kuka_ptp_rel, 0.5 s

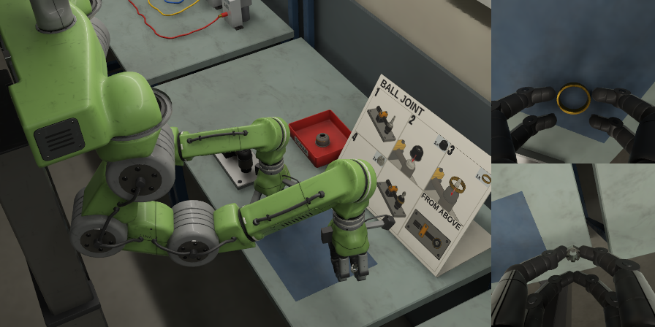R joints 20 -36 92 57 120 148 -155, 416 -321 160, 0 0 -100, -26 -97 0, 11, tips 19 -13 146, 18 14 146, -18 5 145, -18 -5 145. L joints -26 -23 64 55 40 -119 92, 422 30 15, 0 0 -100, -90 -43 0, 40, tips 19 28 131, 18 -28 130, -18 -27 130, -18 28 131. Torso joints 801. Base. Camera -70 -1061 1260, 27 69 -67, 90 -43 -8

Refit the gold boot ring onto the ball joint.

R: GRIP(0.0)
L: PTP_REL {A1 -0.08, A2 0.59, A3 -1.37, A4 -0.38, A5 -0.97, A6 1.74, A7 -0.88}
L: GRIP(40.8)
